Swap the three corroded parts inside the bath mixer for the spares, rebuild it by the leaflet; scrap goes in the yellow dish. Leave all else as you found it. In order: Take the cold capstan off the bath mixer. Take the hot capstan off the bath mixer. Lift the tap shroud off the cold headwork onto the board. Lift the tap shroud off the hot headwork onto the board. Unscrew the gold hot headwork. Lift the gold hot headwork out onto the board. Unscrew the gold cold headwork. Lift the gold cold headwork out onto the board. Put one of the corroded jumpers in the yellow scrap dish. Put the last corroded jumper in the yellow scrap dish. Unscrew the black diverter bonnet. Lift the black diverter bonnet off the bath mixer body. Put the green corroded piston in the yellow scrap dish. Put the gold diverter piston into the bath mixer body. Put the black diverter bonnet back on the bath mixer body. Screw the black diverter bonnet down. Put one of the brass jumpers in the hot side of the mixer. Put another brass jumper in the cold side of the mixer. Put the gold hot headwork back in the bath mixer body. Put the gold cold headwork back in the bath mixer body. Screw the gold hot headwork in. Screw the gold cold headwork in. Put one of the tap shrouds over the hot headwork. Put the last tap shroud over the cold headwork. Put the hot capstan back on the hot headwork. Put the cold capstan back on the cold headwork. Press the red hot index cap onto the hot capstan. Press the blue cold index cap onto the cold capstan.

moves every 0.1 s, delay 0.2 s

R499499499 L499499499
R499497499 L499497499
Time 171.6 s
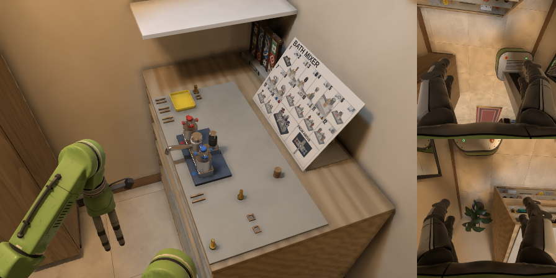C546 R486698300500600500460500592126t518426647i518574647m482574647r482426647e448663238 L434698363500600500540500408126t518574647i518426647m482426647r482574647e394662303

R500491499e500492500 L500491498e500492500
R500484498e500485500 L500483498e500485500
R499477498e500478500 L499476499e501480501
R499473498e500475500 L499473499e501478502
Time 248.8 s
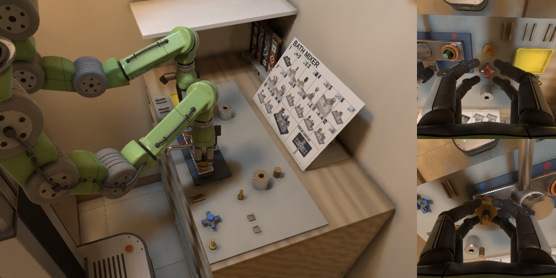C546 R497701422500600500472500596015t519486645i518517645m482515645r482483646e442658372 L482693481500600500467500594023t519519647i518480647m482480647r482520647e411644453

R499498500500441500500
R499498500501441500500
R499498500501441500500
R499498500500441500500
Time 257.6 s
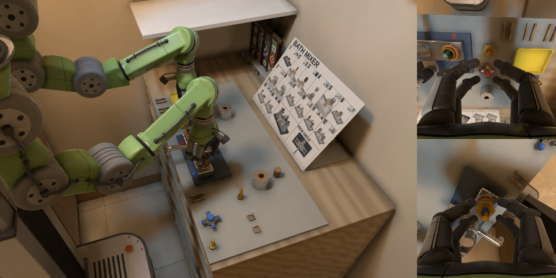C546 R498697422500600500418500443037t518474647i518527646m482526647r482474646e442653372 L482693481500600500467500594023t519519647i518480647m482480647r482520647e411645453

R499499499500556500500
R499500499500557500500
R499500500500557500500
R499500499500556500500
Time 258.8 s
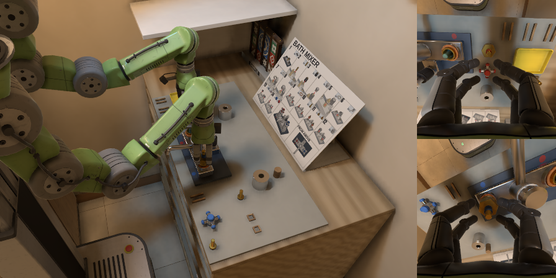C546 R498697422500600499523500597037t518474647i518527646m482526647r482474646e443660373 L482693481500600500467500594023t519519647i518480647m482480647r482520647e411645453

R498506502500518500500t500509500i500492500m500491500r500508500
R498506501t500511500i500488500m500488500r500512500
R499504500t500504499i500495499m500495499r500505499
R499501499t500514494i500479492m500479491r500521491
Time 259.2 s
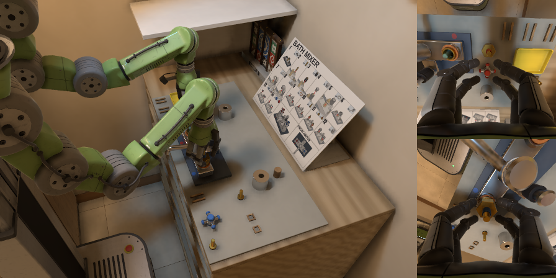C546 R497700423500600500560500580023t518482647i518520647m482519647r482480647e443661373 L482693481500600500467500594023t519519647i518480647m482480647r482520647e411645453

Rt500526486i500464479m500464478r500538478
Rt500533480i500455469m500455468r500547467
R499499499500498500500t500529483i500458472m500458472r500543471
R499498499500489500500t500522488i500466480m500466480r500536479
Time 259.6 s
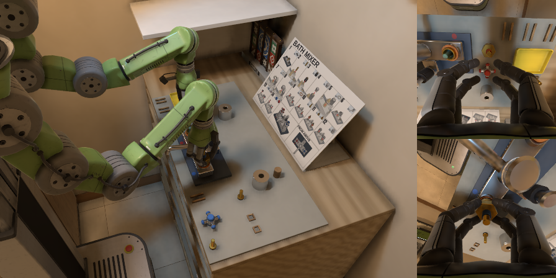C546 R497701423500600500560500580015t519486645i518517645m482515645r482483645e443661373 L482693481500600500467500594023t519519647i518480647m482480647r482520647e411645453

R499498499500477500500t499521489i500467481m500467481r500535480
R499498499500462500500
R499498499500451500500
R499498499500446500500t499523488i500464479m500465479r500537478
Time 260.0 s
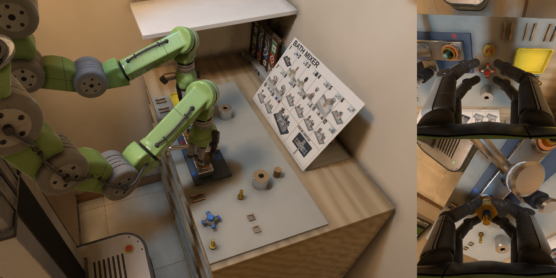C546 R497701422500600500539500592015t519486645i518517645m482515645r482483645e442661373 L482693481500600500467500594023t519519647i518480647m482480647r482520647e411645453

R499498500501445500500t499526485i500460475m500461475r500541474
R499498500501445500500t499529482i500456470m500457470r500545469
R499498500500445500500t499531481i500455468m500456468r500547467
R499498500500445500500t499530481
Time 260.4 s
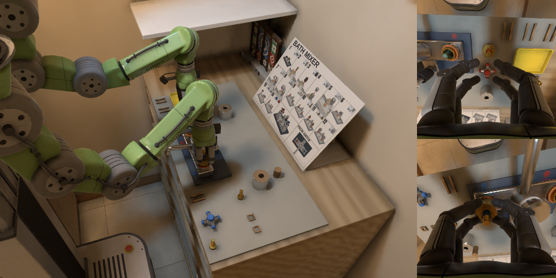C546 R497701422500600500463500593014t519486645i518517645m482515645r482483645e442660373 L482693481500600500467500594023t519519647i518480647m482480647r482520647e411645453

R499498500500446500500
R499498500500445500500
R499498500500445500500
R499498500501445500500
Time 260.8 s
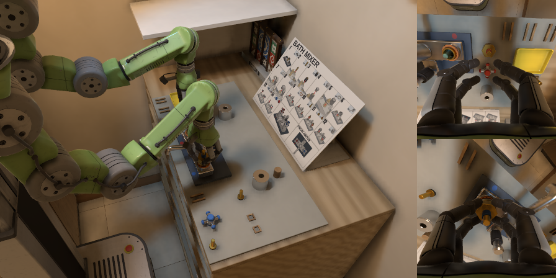C546 R497701422500600500407500537014t519487644i518516645m482515645r482483645e442658372 L482693481500600500467500594023t519519647i518480647m482480647r482520647e411645453

R499498500501445499500
R498497500500445499500
R498497500500445500500
R498499500500446500500
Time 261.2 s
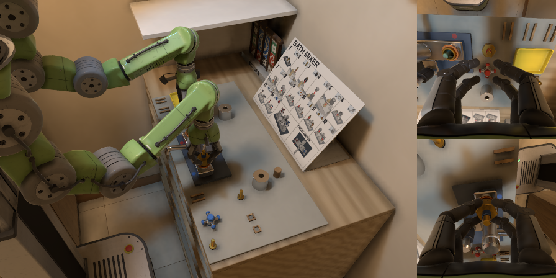C546 R498700422500600501409500458014t519487644i518517645m482515645r482483645e442656372 L482693481500600500467500594023t519519647i518480647m482480647r482520647e411645453

R499499499500445500500
R499499499500445500500
R500499499501447500500
R498499499501457500500
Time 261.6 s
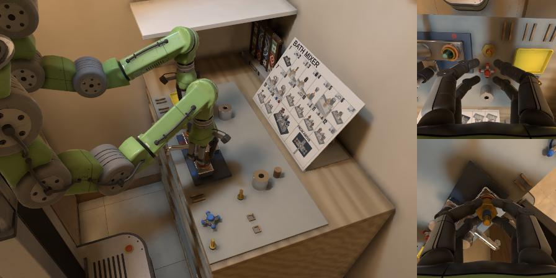C546 R497700423500600500468500405014t519487644i518517645m482515645r482484645e441653372 L482693481500600500467500594023t519519647i518480647m482480647r482520647e411645453

R499498499500469500500
R499498499500483500500
R499498499
Rt499527484i501457471m501458471r501543470
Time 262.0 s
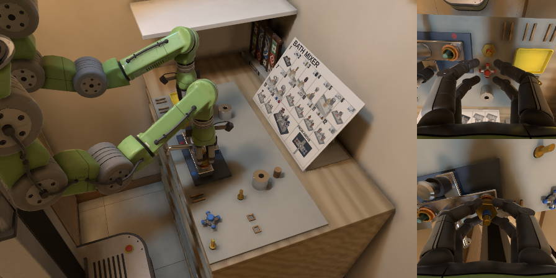C546 R497700423500600500524500403014t519487644i518517645m482515645r482484645e441652372 L482693481500600500467500594023t519519647i518480647m482480647r482520647e411645453

Rt499522489i501464479m501464479r501537478
Rt499520490i501466481m501467481r501534480
Ri501466481m501467481r501535480
R499498499i501466481m501467481r501535480
R499494499
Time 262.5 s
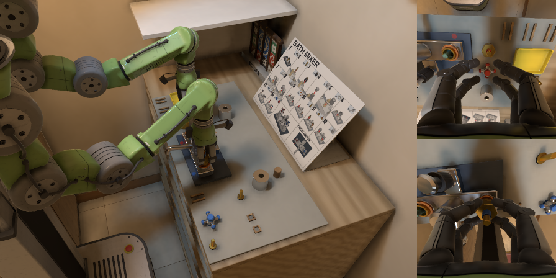C546 R497700422500600500526500403015t519486645i518517645m482515645r482483645e441652372 L482693481500600500467500594023t519519647i518480647m482480647r482520647e411645453

R499489499500501500500
R500482498500505500500
R500477497500510500500
R502478494500522500500t498524487i501462477m501463477r501539476
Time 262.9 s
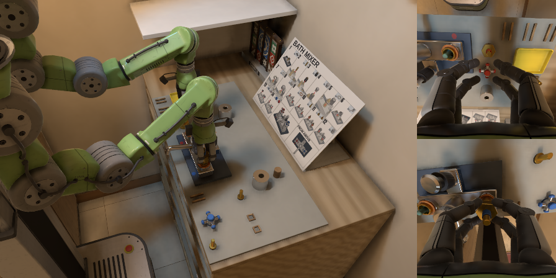C546 R497696422500600500523500403015t519486645i518517645m482515645r482483645e441650372 L482693481500600500467500594023t519519647i518480647m482480647r482520647e411645453

R503485490500534500500t498527484i501458472m501459472r501543471
R505495486500545500500t499530481i501455467m501456468r501546466
R506504484499552500500i501455468m501456468r501546467
R507509484499555501500t499530482i501455468m501456468r501546467
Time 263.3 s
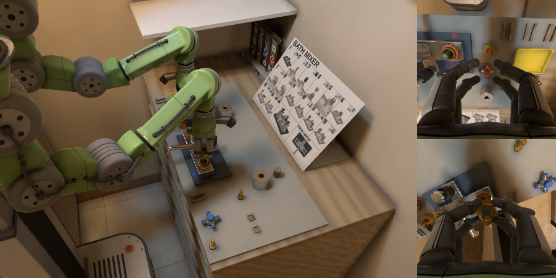C546 R499690418500600501467501405014t519486644i518517645m482515645r482484645e442649371 L482693481500600500467500594023t519519647i518480647m482480647r482520647e411645453

R507510484500557500500i501455467m501456468r501546467
R506511484500557500500
R506511484500556500500
R505510485499556500500i501455467m501456468r501546466
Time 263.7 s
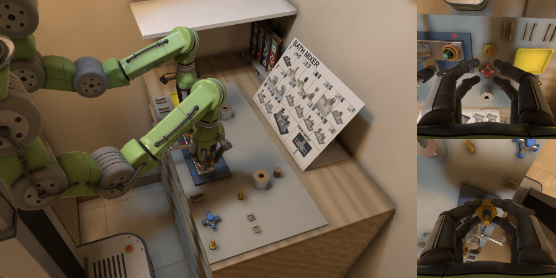C546 R502694412500600500413500452014t519487644i518517645m482515645r482484645e443655368 L482693481500600500467500594023t519519647i518480647m482480647r482520647e411645453

R506510484499557500500i501455467m501456468r501546466
R506511484500557500500i501455467m501456468r501546466
R506511484500556499500i501455467m501456468r501546466
R506513485500555500500i501455467m501456468r501546466
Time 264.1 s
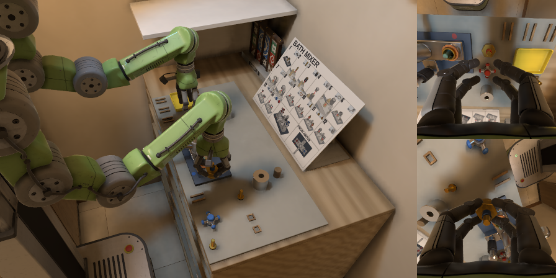C546 R505700405500600500409500542014t519487644i518517645m482515645r482484645e443660366 L482693481500600500467500594023t519519647i518480647m482480647r482520647e411645453

R505517486500551500500i501455467m501456468r501546466
R504522488500542500500i501455467m501456468r501546466
R503525491499531500500i502455467m502456468r501546466
R501523495500518499500i502455467m502456468r502546466
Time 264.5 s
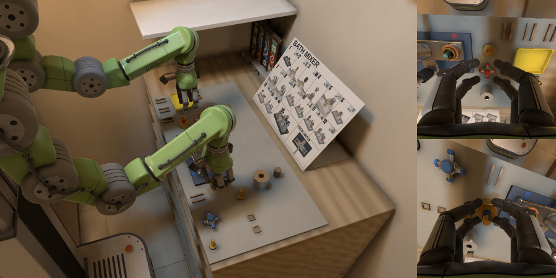C546 R508707400500600500451500587014t519487644i518517645m482515645r482484645e442663363 L482693481500600500467500594023t519519647i518480647m482480647r482520647e411645453

R500520498500509499500t499523488i501463478m501464479r501537478
R499513498t499508497i501486495m501486495r501514495
R499505499t500499500i500500501m500500501r500500501
R498501499t500499500i500501500m500501500r500499500
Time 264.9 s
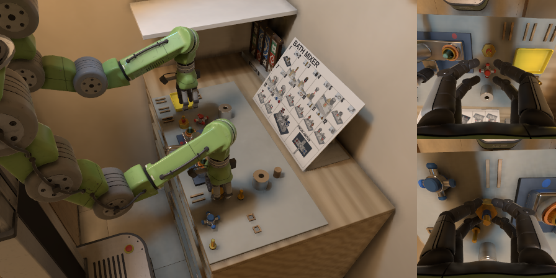C546 R508716399500600500468500595015t519486645i518517645m482515645r482483645e441665362 L482693481500600500467500594023t519519647i518480647m482480647r482520647e411645453

Rt500499499i500501499m500501499r500499499
Rt500499499i500501499m500502499r500499499
Rt500494500i500505500m500506500r500496500
Rt499491502i500508501m500509501r500493501
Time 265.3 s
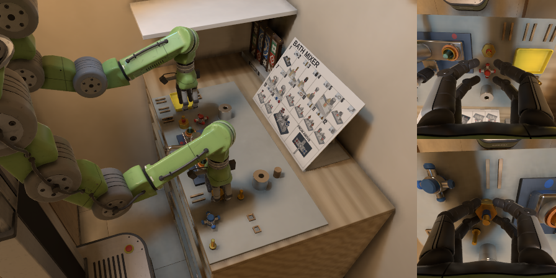C546 R508716399500600500467500595020t520483645i518519645m482518645r482480646e441665362 L482693481500600500467500594023t519519647i518480647m482480647r482520647e411645453

Rt499492502m500508501
Ri500503501m500504501
Rr500499500
hold
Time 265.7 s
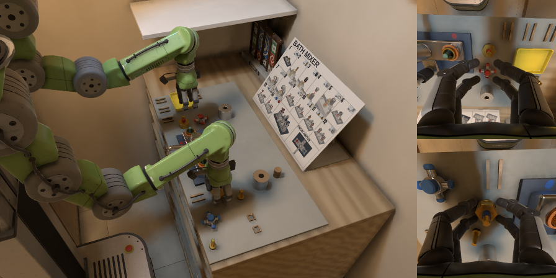C546 R508716399500600500467500594036t519474646i518526646m482526646r482474646e441665362 L482693481500600500467500594023t519519647i518480647m482480647r482520647e411645453

hold
R499496500 L501497495500501500500
R499491500 L502494489
R499484499 L506492478500503500500
R500477499t500497500i500503500m500503500r500497500 L509491467500505500500
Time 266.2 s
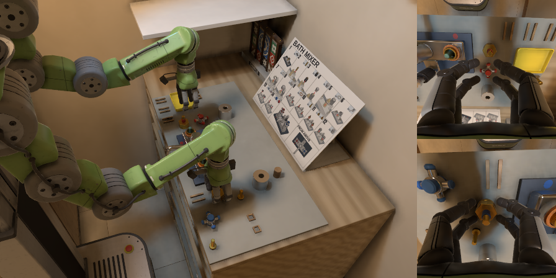C546 R508714399500600500467500594036t519474647i518526646m482526646r482474646e441665362 L483692478500600500468500595023t519519647i518480647m482480647r482520647e412644452

R502469499 L513491456500506500500
R505465498m500502500 L516491450500506500500
R510463497 L517492447499507499500
R517464495 L517492446499507499500
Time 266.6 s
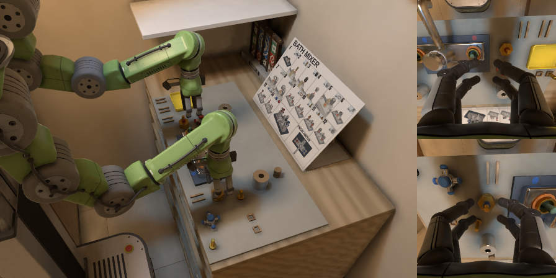C546 R510701398501600500467500594041t519471647i518529647m482529647r482471646e444662363 L489688459500600501477499597023t519519647i518480647m482480647r482520647e414641447

R526467493 L516493446499507500500
R531473492 L516495447500507500500
R530481492 L515501451500506500500
R524488493 L513507457499505500500
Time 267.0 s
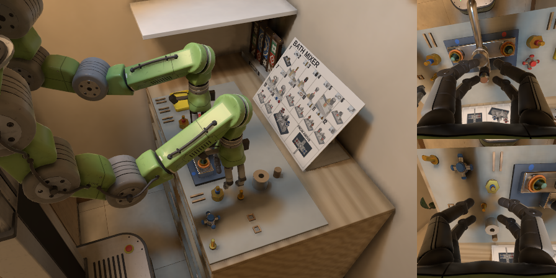C546 R520689396500600500467500594041t519471647i518529647m482529647r482471646e454654366 L496686439500600501486499599023t519519647i518480647m482480647r482520647e420638440

R515494495 L509515468499504499500
R506498498 L506520477499503499500
L503520488499502499500
L501516496
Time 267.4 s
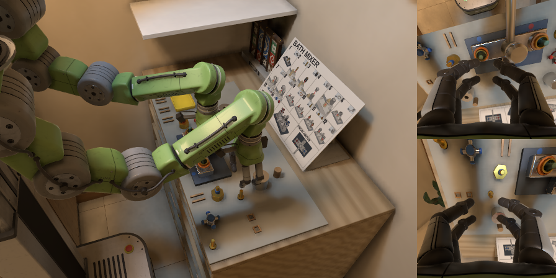C546 R528687393500600500467500594041t519471647i518529647m482529647r482471646e460651367 L501692424499600501492499600023t519519647i518480647m482480647r482520647e425639435

R498499500 L500510500
L500505501
R499499500
L499500500
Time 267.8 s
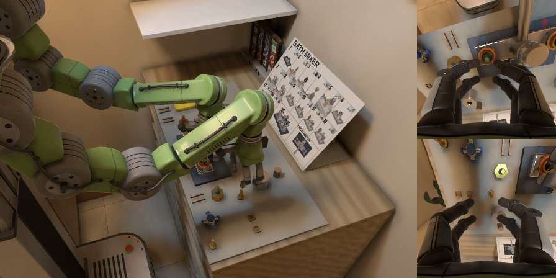C546 R527687394500600500467500594041t519471647i518529647m482529647r482471646e460651366 L502697423500600500493500600023t519519647i518480647m482480647r482520647e426641435

hold
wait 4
R498499501 L499500501
hold
hold
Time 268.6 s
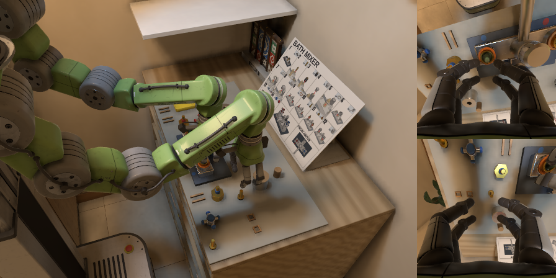C546 R527687394500600500467500594041t519471647i518529647m482529647r482471646e460651367 L502697423500600500493500600023t519519647i518480647m482480647r482520647e425641435

hold
R499498500 L498504501
L498509501t500497500i500503500m500503500r500497500
L499510501t500495500i500505500m500505500r500495500
L499508500t500495500i500505500m500505500r500495500
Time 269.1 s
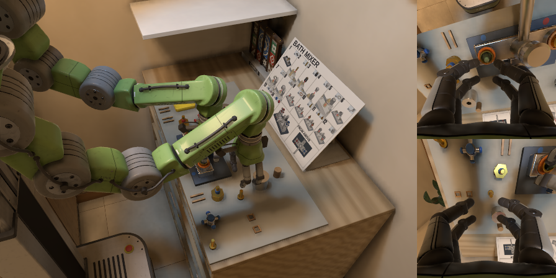C546 R527686394500600500467500594041t519471647i518529647m482529647r482471646e460651367 L502699423500600500493500600023t519519647i518480647m482480647r482520647e425642435

L499505500t500495500i500505500m500505500r500495500
Lt500495500i500505500m500505500r500495500
Lt500495500i500505500m500505500r500495500
Lt500495500i500506500m500506500r500494500
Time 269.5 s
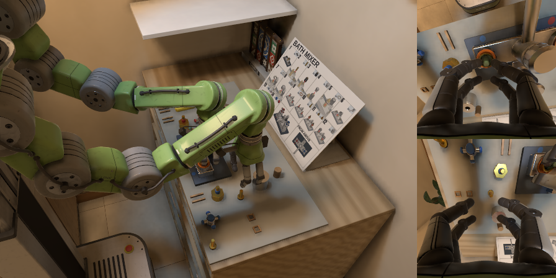C546 R527686394500600500467500594041t519471647i518529647m482529647r482471646e460651367 L502702423500600500493500600011t519513647i518486647m482486647r482514647e425643435

Lt500500499i500500499m500506500r500494500
Lt500500499i500500499m500506500r500494500
Lt500494498i500507497m500504498r500496498
Lt500489496i500515494m500510494r500490494
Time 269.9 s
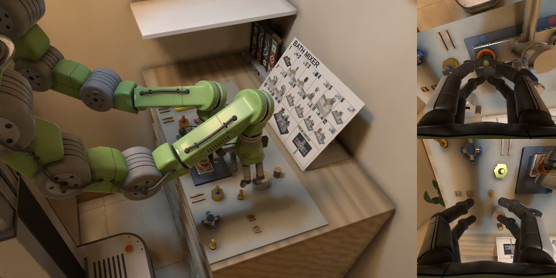C546 R527686394500600500467500594041t519471647i518529647m482529647r482471646e460651367 L502702423500600500493500600009t519512647i518487647m482493647r482508647e425643435

Lt500485494i500522491m500517490r500483490
Lt500485493i500523490m500518490r500482490
Lt500485493m500517491r500483491
hold
